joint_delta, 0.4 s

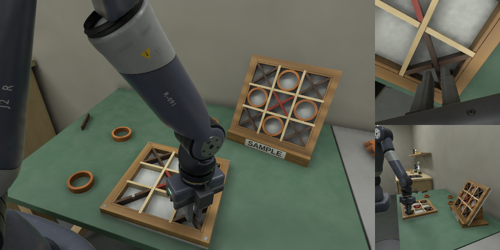R joints 42 37 112 0 31 -88, 311 -228 42, 0 1 -100, 71 -70 -1, 13. Torso joints 525. Base. Camera -3 -308 506, 78 25 -57, 32 -95 2

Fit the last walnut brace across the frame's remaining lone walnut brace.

R377441517498542652515 B500500500
